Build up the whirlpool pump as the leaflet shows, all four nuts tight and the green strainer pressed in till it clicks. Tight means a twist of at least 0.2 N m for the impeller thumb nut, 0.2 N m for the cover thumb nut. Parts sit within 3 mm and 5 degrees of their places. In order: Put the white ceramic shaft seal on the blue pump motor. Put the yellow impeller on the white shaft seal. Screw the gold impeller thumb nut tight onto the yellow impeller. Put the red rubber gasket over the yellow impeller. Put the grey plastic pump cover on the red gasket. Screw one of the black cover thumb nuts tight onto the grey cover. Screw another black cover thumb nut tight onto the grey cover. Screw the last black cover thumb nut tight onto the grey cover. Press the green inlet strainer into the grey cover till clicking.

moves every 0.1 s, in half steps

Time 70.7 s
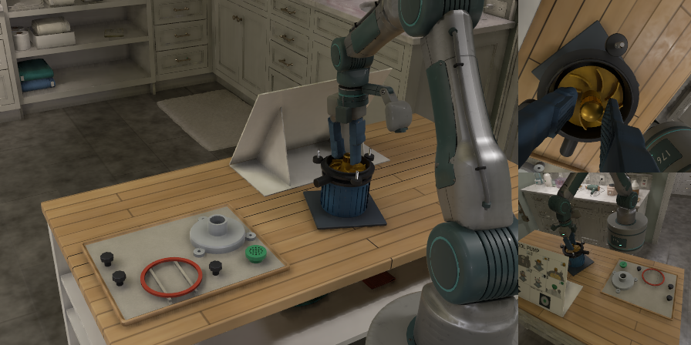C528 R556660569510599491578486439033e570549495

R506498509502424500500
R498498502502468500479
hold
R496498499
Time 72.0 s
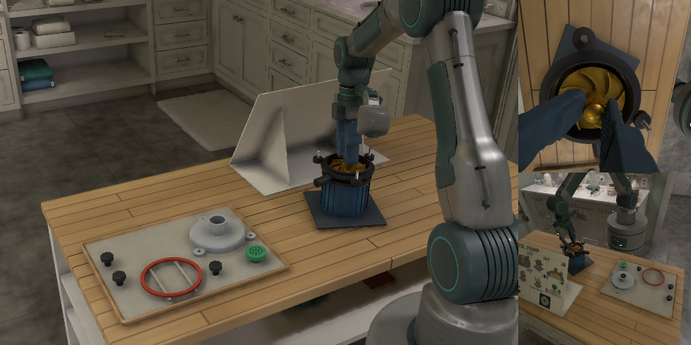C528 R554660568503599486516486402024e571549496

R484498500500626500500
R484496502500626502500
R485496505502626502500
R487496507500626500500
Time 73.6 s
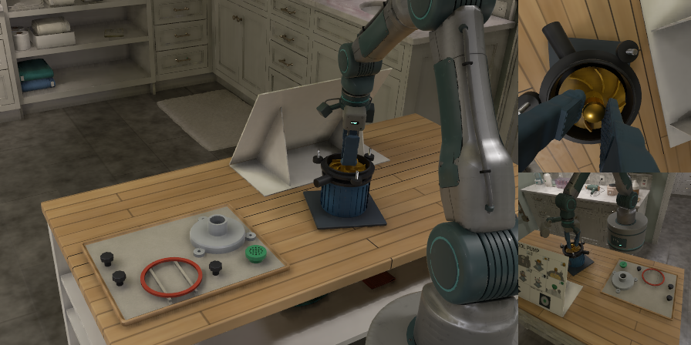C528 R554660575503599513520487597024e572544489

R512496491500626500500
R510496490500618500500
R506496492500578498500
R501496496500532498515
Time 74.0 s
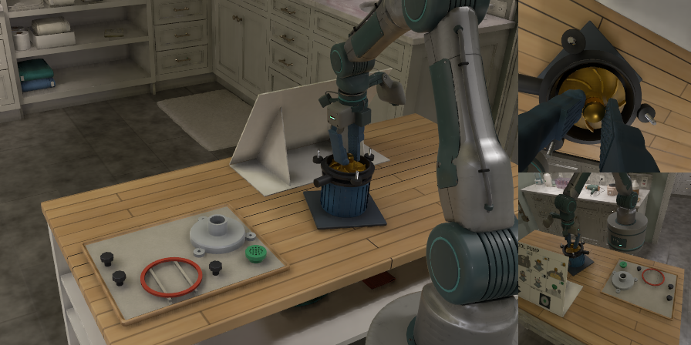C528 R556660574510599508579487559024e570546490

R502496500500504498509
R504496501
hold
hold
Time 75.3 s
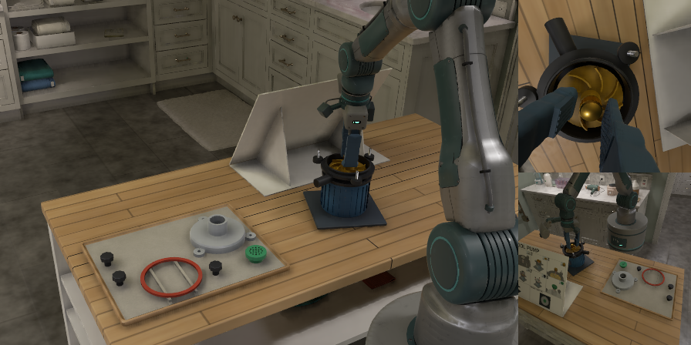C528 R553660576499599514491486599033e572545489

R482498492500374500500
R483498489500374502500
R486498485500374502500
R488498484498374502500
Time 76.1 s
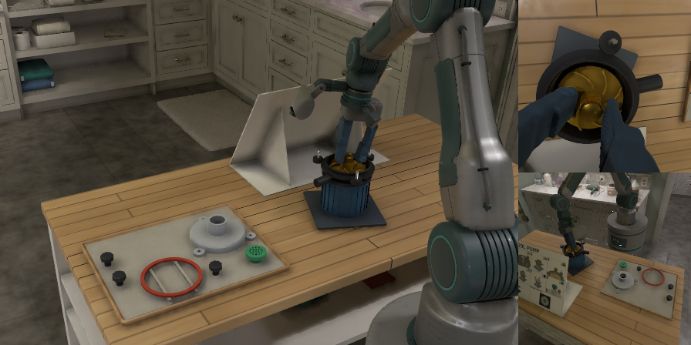C528 R549660571487599497405487473033e573546492

R508496480498374500500
R513498483498374500500
R513498487500374500500
R516498488500374500500
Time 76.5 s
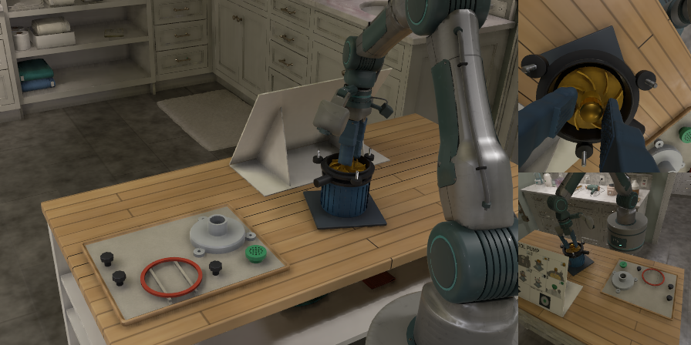C528 R551660568492599488450486414033e573548495

R517496492500374498500
R518498496500376498500
R519500502500376498500
R517500504500374498500
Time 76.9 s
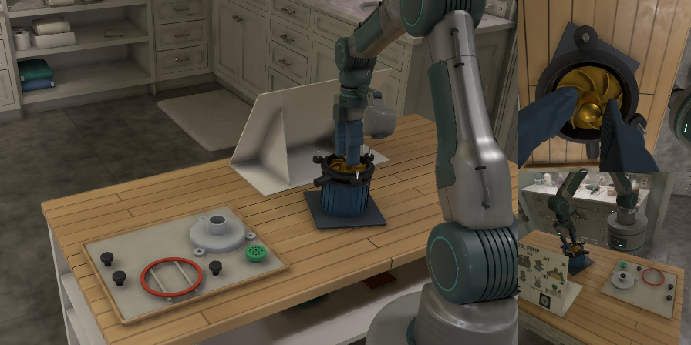C528 R555660568506599487544486411033e571549495

R515498511500374500500
R511496512500382500500
R506496509502424500500
R498498502502468498479
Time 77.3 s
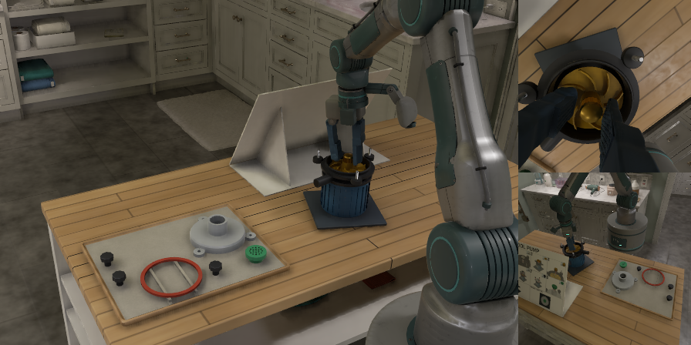C528 R557660570512599494590486458033e570548494

hold
R496498499
hold
hold
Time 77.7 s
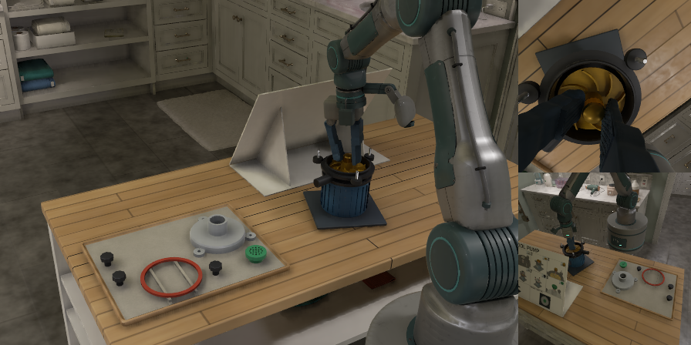C528 R557661570513599494590486458024e569548494

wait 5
R501494496
hold
hold
R498494492500546502500
R493494487500592502500
R489494488500620500500
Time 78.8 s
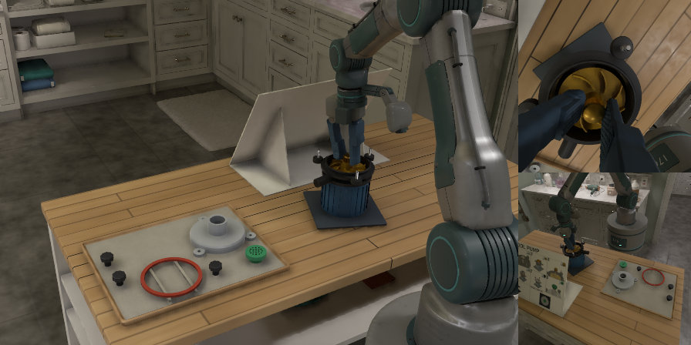C528 R556661569509599490567486427024e570549495

R487494489500620500500
R486494493500620500500
R485494495500620500500
R485494497500620500500
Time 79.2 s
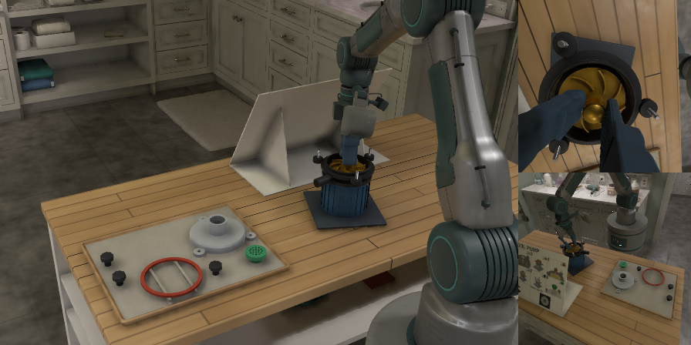C528 R553661568499599486489486401024e571549496

R486494501500618500500
R486494503500618502500
R487494507500618502500
R490494510500620502500
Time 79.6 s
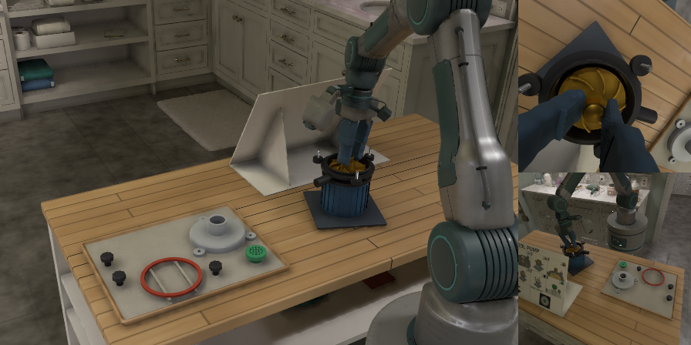C528 R551661570489599492420486441024e573548495

R492494512500620500500
R494494512500620500500
R499494513500618500500
R501494512502618502500
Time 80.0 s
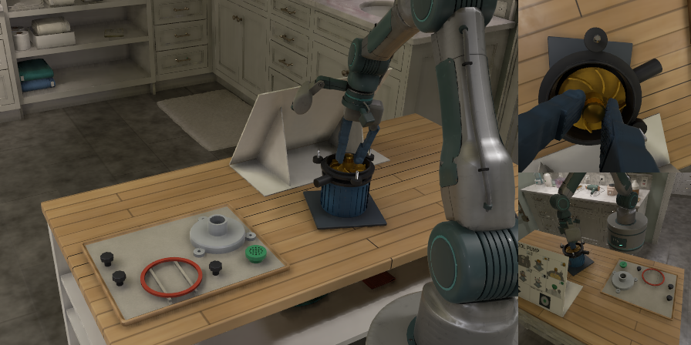C528 R550661572487599502403487519024e574546492

R505494511502620500500
R508494508500622500500
R510496508500622500500
R512498506502620502500
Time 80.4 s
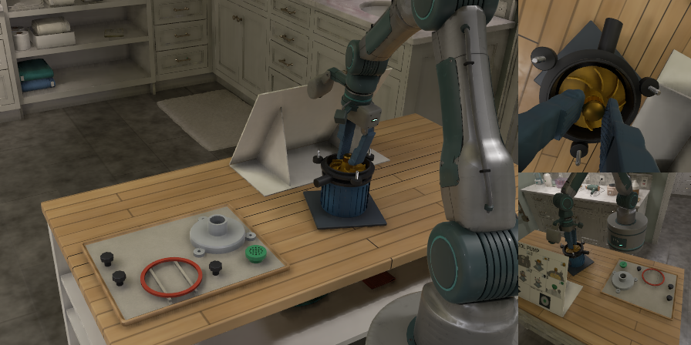C528 R551660575492599510439487578025e573545489

R511500504502622500500
R513500501502622500500
R514502497500622498500
R515502495502622498500
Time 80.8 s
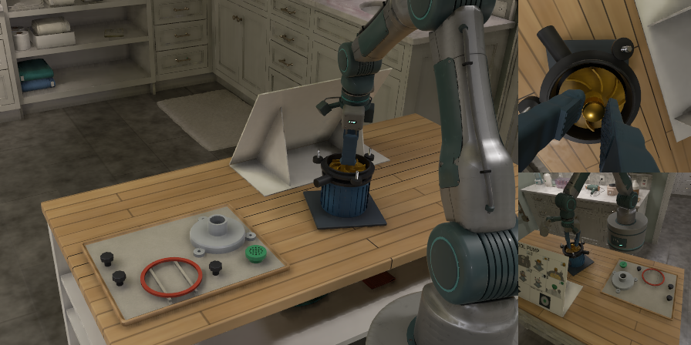C528 R554660575503599513527487595025e572544489

R513502493502614498500
R509502494502576498500
R505502495500532498500
hold
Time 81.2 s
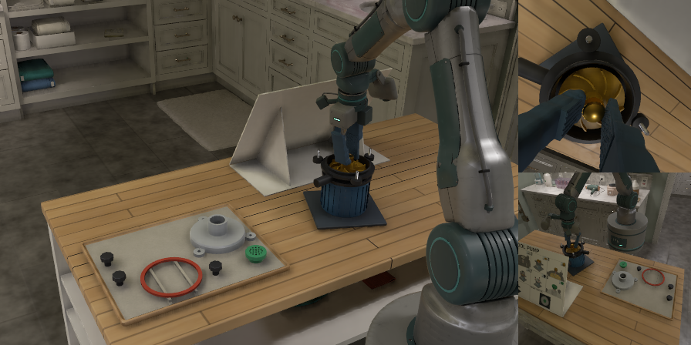C528 R556660574509599510565486575024e570545490

hold
R505500495500530500500
R506500492500556500500
R505502493500548500500
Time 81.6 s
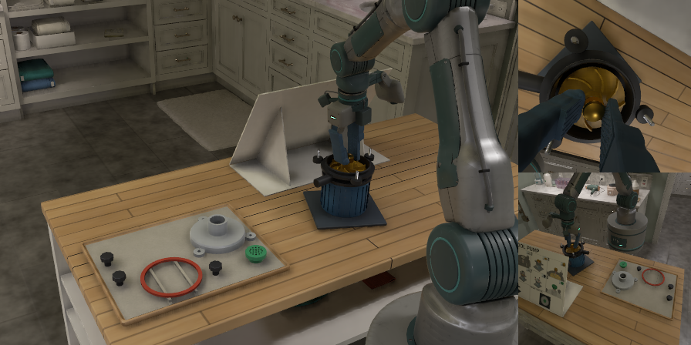C528 R556660574511599508580486558024e570545490

R503502495500522500500
hold
hold
R504502499500500498515
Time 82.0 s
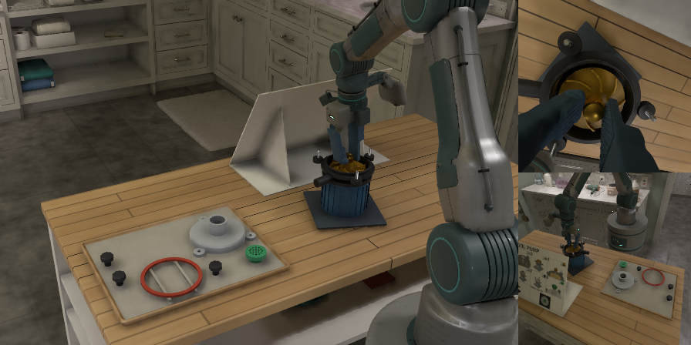C528 R556660574511599508583486555024e570546490

R506502501500500498508
hold
R504498499500500500500
hold
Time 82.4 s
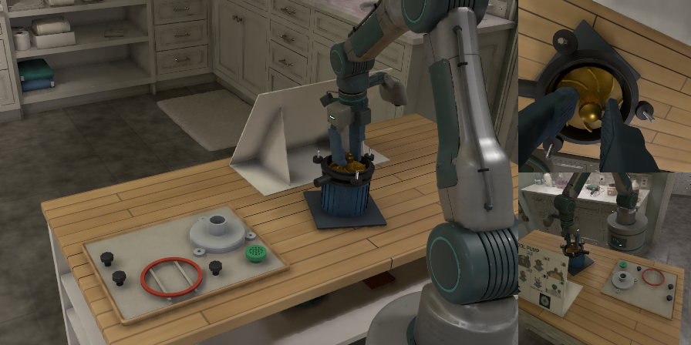C528 R557660574512599508583486555032e570546491

hold
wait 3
R497474497
R488452492500496500485
R457448475502484500500
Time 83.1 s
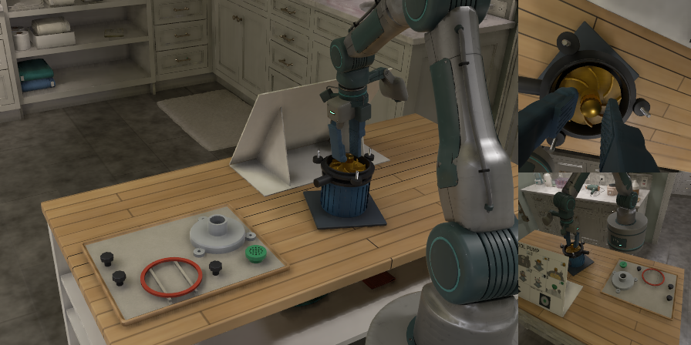C528 R556656574512599508582486555032e570545489

R422468454502470498500
R396486439503460495500
R391498434503458495500
R392506432503456497500
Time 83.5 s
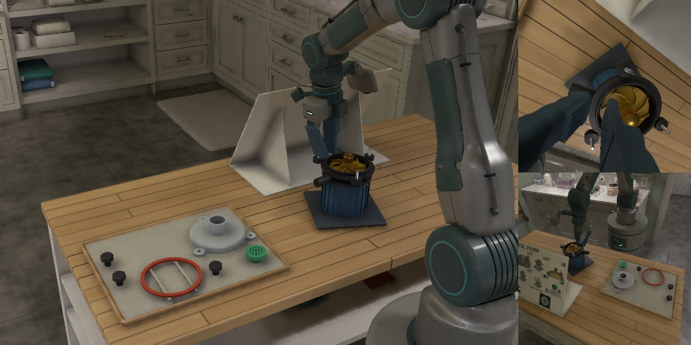C528 R538652564512598513566483573017e565541480

R395508434504456499500
R393512434504456499500
R391514434504456499500
R391514434504458499500
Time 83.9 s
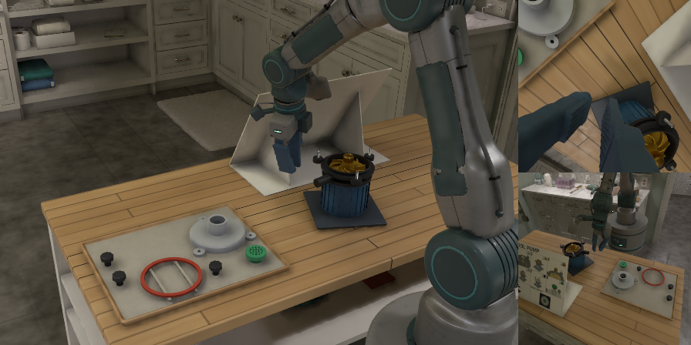C528 R516655551509598519540479589017e558540474

R395514436502458502500
R397520435502456502500
R397528435502456502500
R395532434504456501500
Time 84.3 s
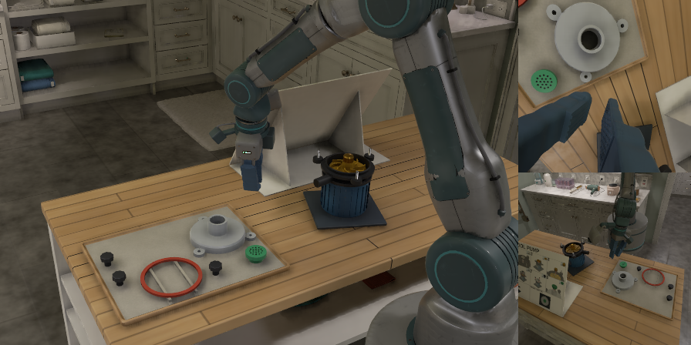C528 R495659539504597524512476596017e549542470

R393532436505456503500
R395532436505456503500
R396532437505458503500
R396532437503458503500
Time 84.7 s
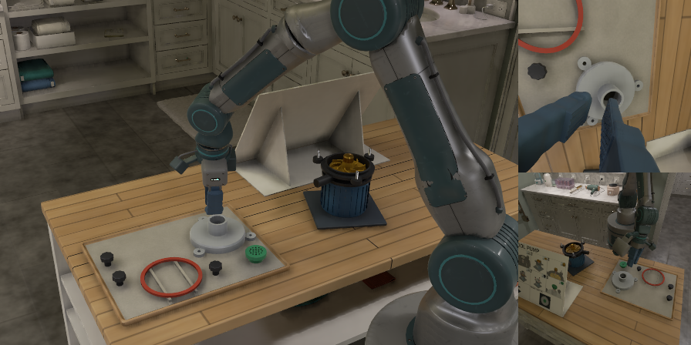C528 R476665527497596527486473595017e539545467

R394532440503456503500
R397534443503458503500
R408540447503462505500
R441548464501474504500
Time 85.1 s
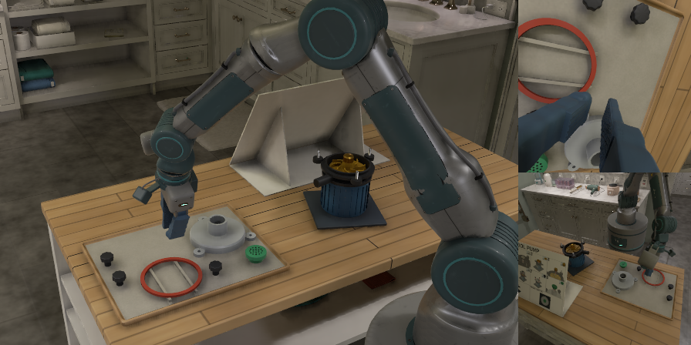C528 R453673514488595527457470585017e528551465

R474552483501488504500
R495536497
hold
hold
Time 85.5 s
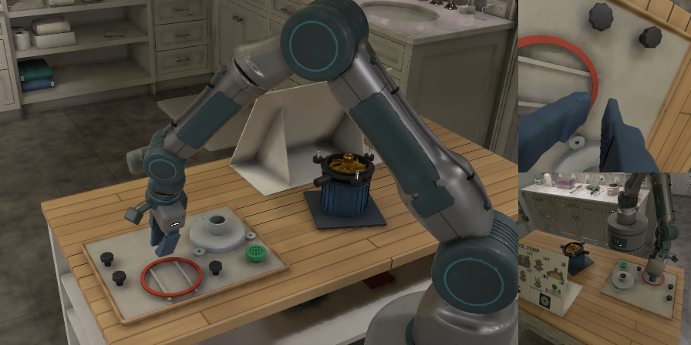C528 R449681512485595527453469583017e523555465

hold
R502498500
hold
hold
R504498501
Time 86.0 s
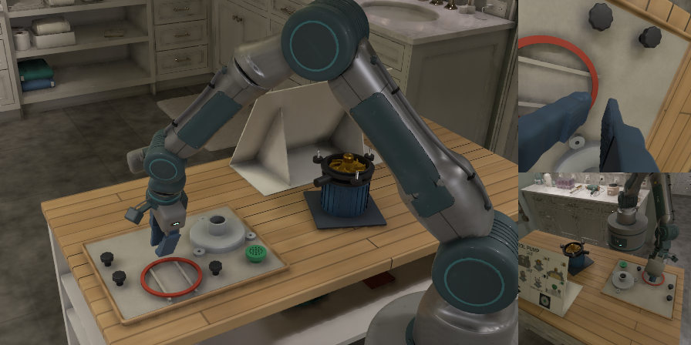C528 R449681512485595527453469583017e523555466

hold
hold
hold
R502516502500498500500
R500534502
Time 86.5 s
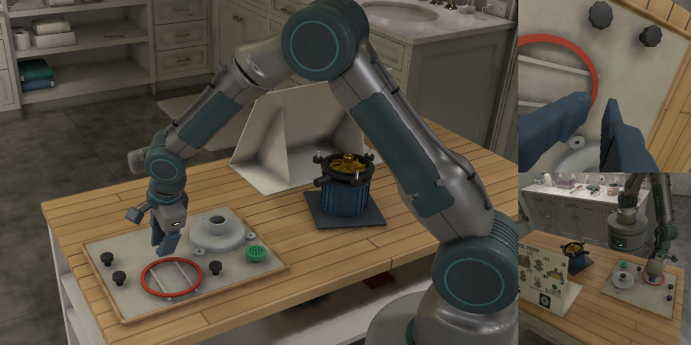C528 R449682513485595527453469583017e523556466

R500546502
R500544500
R502536500
R502526498
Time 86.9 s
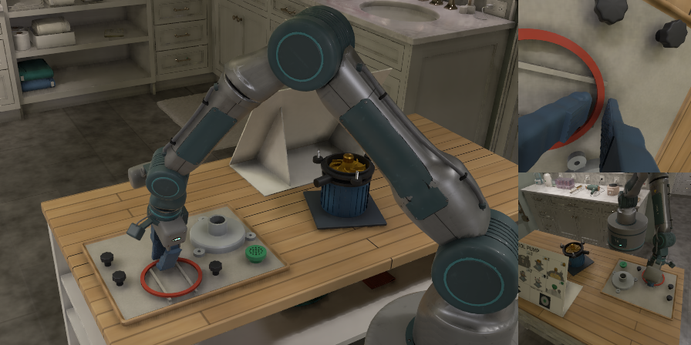C528 R449691513485595527453469583017e518560468

R502512498
hold
hold
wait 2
R502502500500500500484
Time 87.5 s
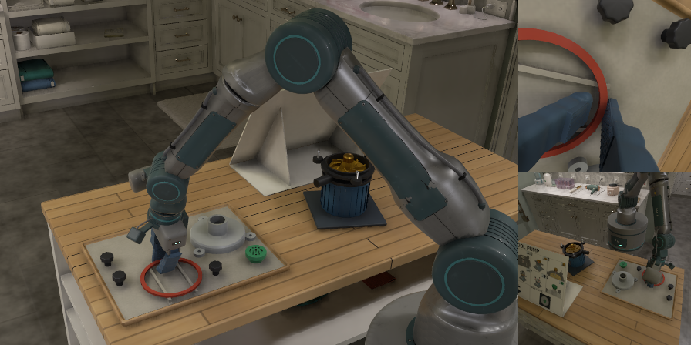C528 R449693513485595527453469583016e517561469

hold
hold
hold
hold
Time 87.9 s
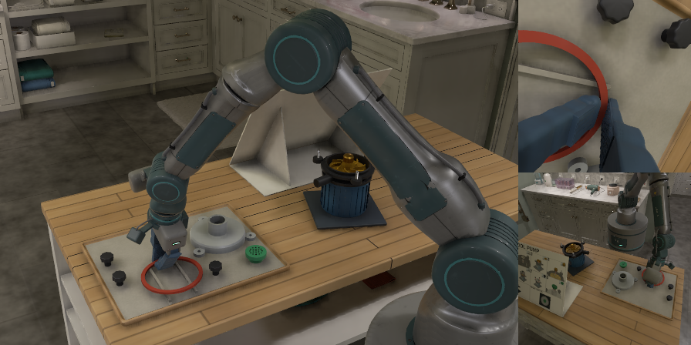C528 R449693513485595527453469583007e517561469

hold
R502500500
R502490500
R502478500
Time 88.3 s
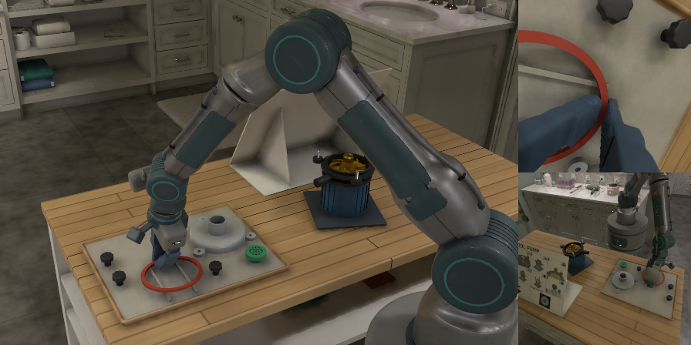C528 R448692513485595527453469583007e517561469

R502460500
R502452498
R502452498
R502460498
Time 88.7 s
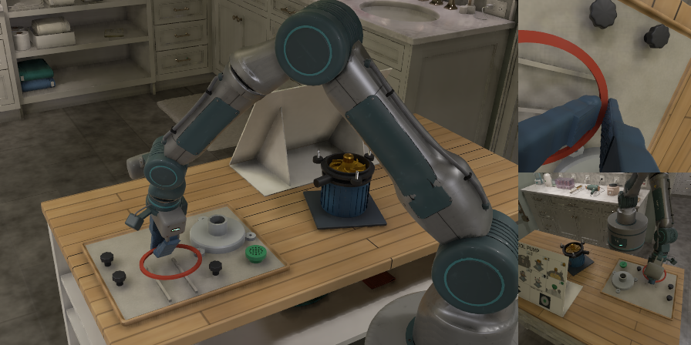C528 R448684513485595527453469583007e521557467

R502474500
hold
hold
R512476508500502500500
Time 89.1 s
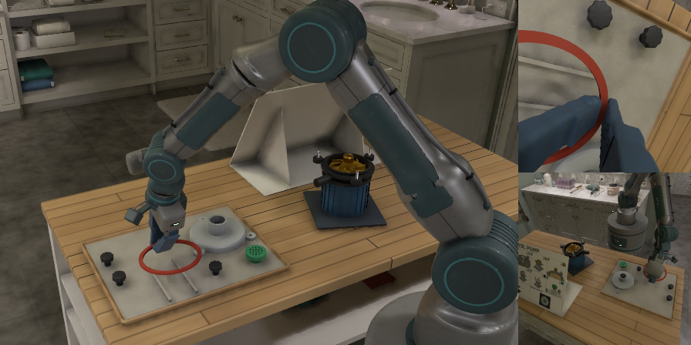C528 R448682513485595527453469583007e522556466

R525456519500504502500
R554442539502506502500
R583448557502508502500
R597448568502510500500
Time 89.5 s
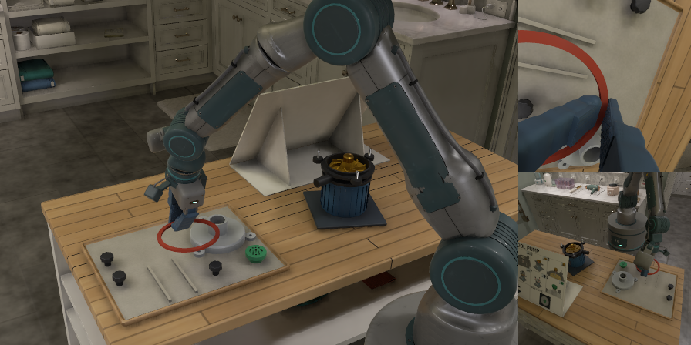C528 R458673520485595528456468584007e531550467

R603450573502512500500
R601450574502512500500
R603452573504512499500
R603450575504512499500
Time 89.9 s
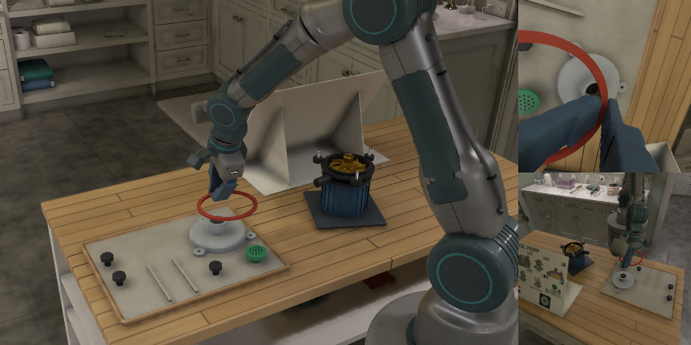C528 R480662536487594531464467587007e545543469

R604450577504512499500
R606450577502512500500
R607452574504512499500
R609458574504512499500
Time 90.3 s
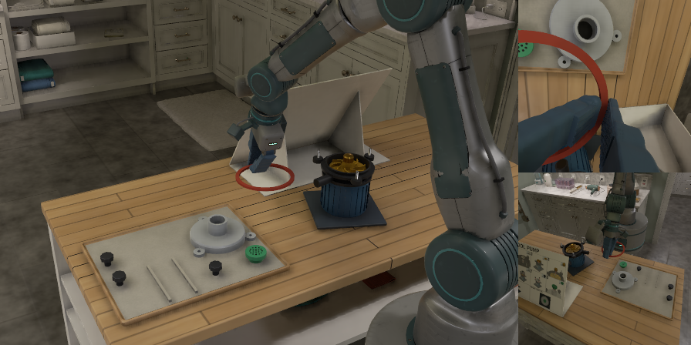C528 R501653552489594533471465589007e557539469

R607464576504512499500
R608470580504512499500
R608476580504512499500
R610484580504512499500
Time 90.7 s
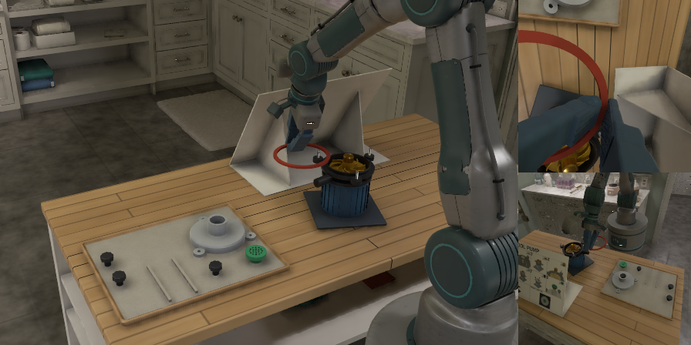C528 R522648567491593535478463590007e565538472

R608490580504512499500
R608494580504512499500
R608496578504510499500
R595506567504510499500
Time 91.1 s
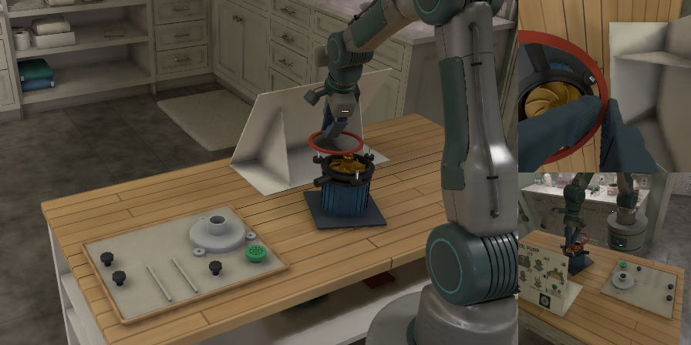C528 R544647583493592538485462591007e571539478

R575520551
R542534530502504500500
R515538511
R500526498
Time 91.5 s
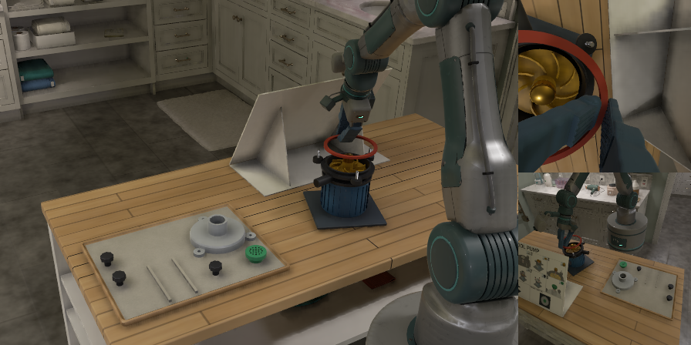C528 R552654588494592538487461591007e573542485

hold
R499498496
hold
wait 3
R497496497
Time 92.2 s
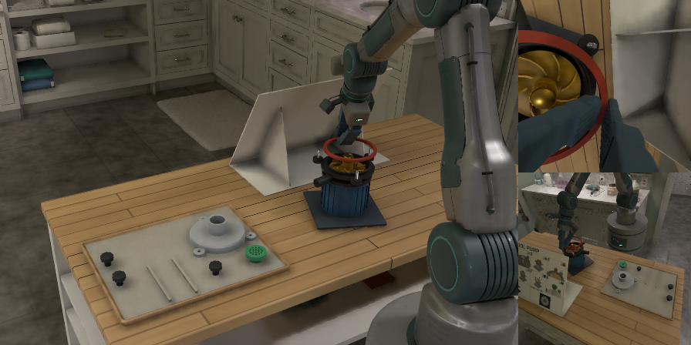C528 R551655588494592538487461591007e573543486

hold
hold
hold
R500510498
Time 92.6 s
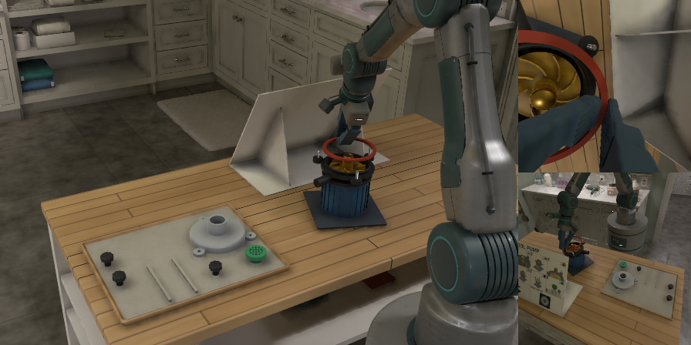C528 R551655588494592538487461591007e573542485

R500522498
R500532498
R502532498502500500500
R502522498506500501500
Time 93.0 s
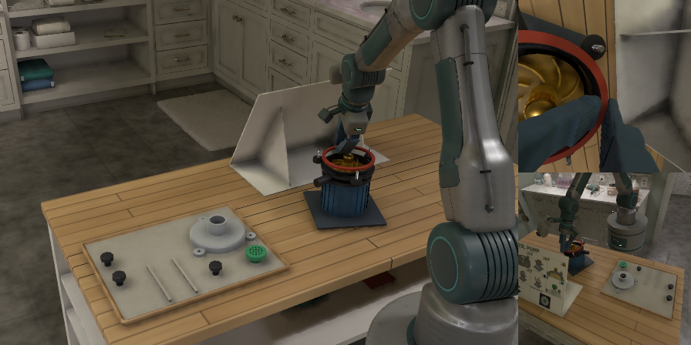C528 R551660588494592539487461591007e572544488

R500506498513500501500
R497496497513500501500
R497494497511500502500
R500496498506500501500
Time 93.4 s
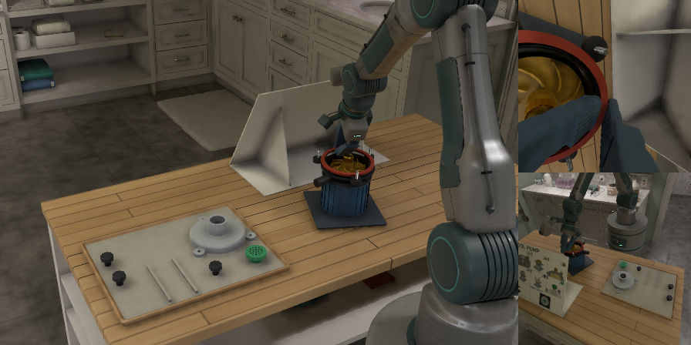C528 R551661588493588546487453588007e572543487

R500496500506500501500
R500498498
hold
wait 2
R502496498500500500514
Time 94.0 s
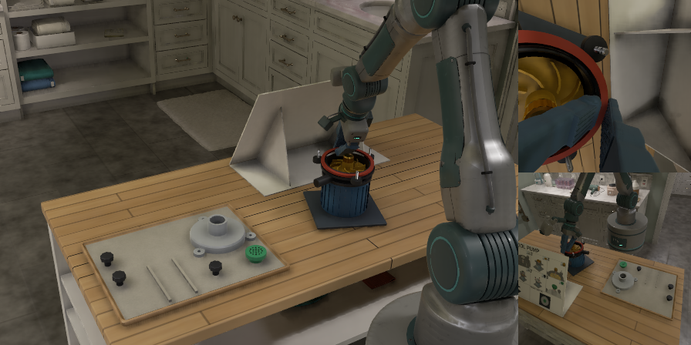C528 R551661588493587548488452587007e572543486

R502496500500500500504
hold
R501502494
hold
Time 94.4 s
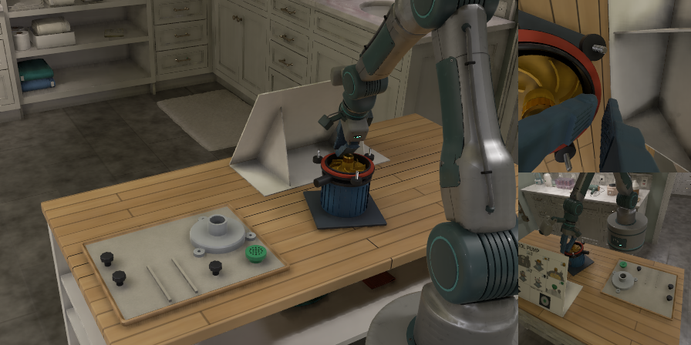C528 R551661588493588548488452587011e572543486

hold
hold
R500498498
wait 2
R500472498
R495446495500502500540
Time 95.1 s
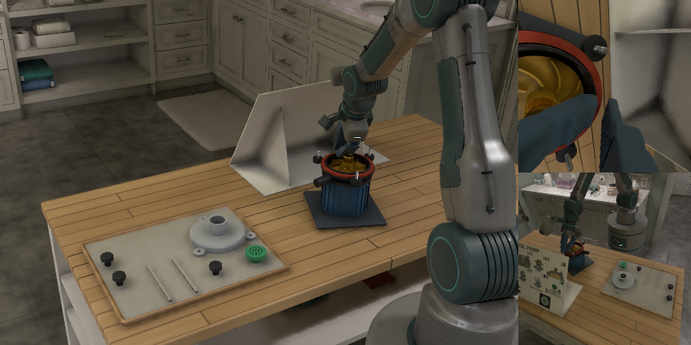C528 R551660588493588548487452587011e572543486

R471426480496502499540
R442434460489504498540
R411460444483506498535
R397490433479506497500
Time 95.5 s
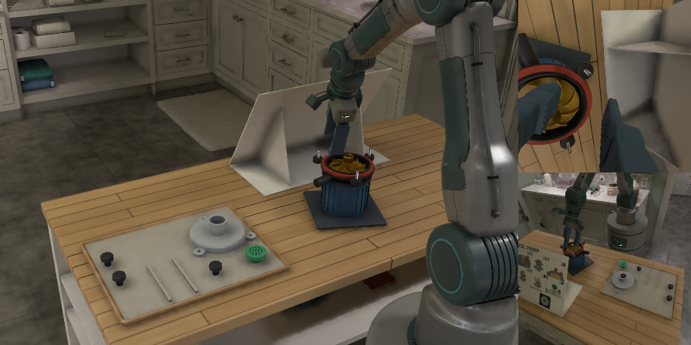C528 R541648582495590542490457590051e570539478

R387510427477506497500
R387516425477506499500
R384522424477508499500
R384528424477508499500
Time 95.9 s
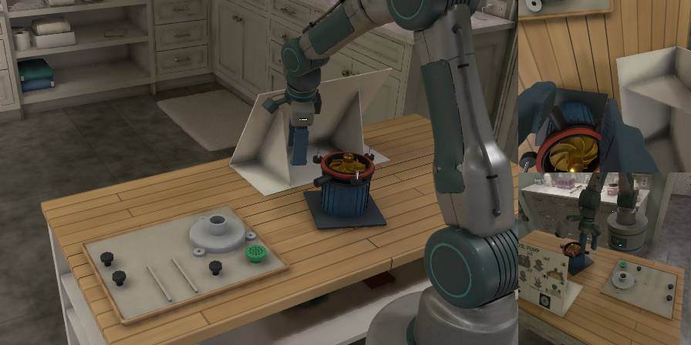C528 R518651568499596528494472596056e561541478

R384536422475506499500
R384540424476506501500
R387540427476506501500
R390542431478506501500
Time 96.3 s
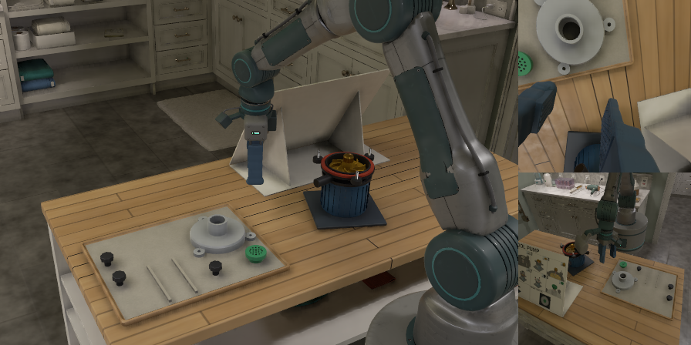C528 R495659554501599513498487599056e548547481

R401552434480506501500
R419564442482506502500
R452568462486504503500
R480564484
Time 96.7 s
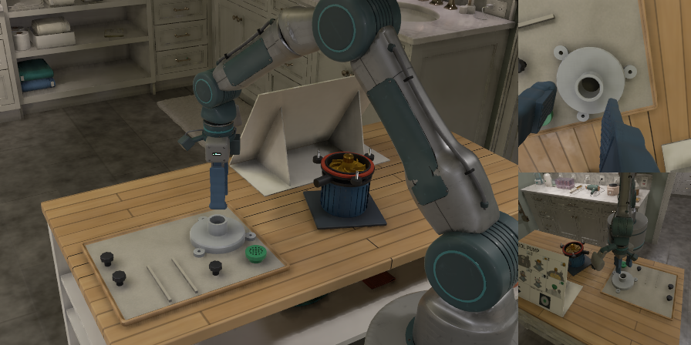C528 R478670543501600501502499600056e536556485

R497540497
R502516500
hold
hold
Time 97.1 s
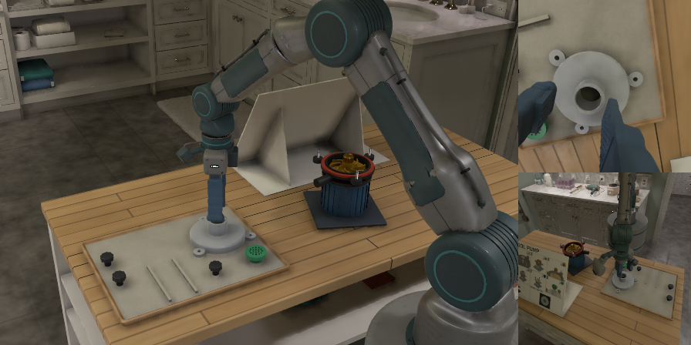C528 R478676542500600500502500600056e534558487

hold
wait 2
R506496501
hold
hold
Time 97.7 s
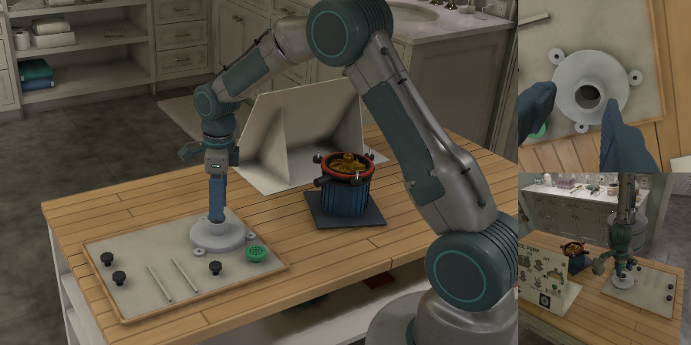C528 R478676543500600500502500600056e534558487

hold
R502516500
R502532502
R504546501
R502544500
